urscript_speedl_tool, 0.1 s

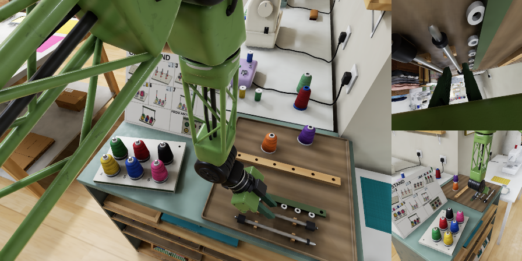R 182 650 281, 66 71 -26, 36 0 93, 25. Camera 683, -4 73 68, 100 6 0

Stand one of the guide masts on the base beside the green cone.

speedl(in_tool([0.019, 0.002, 0.018, 0.00, 0.00, 0.00]), a=5)
rq_move(204)
